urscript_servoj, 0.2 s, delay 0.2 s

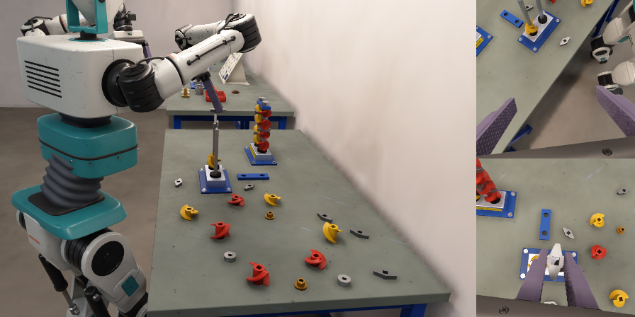R joints 115 17 -102 100 -87 97 126, 476 -109 283, 28 -32 -91, -74 -68 1, 25. L joints 113 66 -91 101 -57 92 -49, 421 251 349, 0 -42 -91, -100 0 0, 128. Torso joints 365. Base. Camera -541 -990 629, 74 57 -37, 62 -78 5
servoj([2.0017, 0.3054, -1.7838, 1.7450, -1.5250, 1.6997, 2.1954]) # right
rq_move(204) # right
servoj([1.9741, 1.1510, -1.5820, 1.7654, -0.9897, 1.6079, -0.8551]) # left
rq_move(0) # left
set_torso([0.365])
set_base([0.000, 0.000, 0.0000])

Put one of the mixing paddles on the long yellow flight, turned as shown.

servoj([1.9609, 0.2224, -1.7819, 1.6411, -1.5704, 1.6564, 2.1141]) # right
rq_move(228) # right
servoj([1.9741, 1.1519, -1.5817, 1.7664, -0.9891, 1.6071, -0.8551]) # left
set_base([0.000, 0.000, 0.0001])
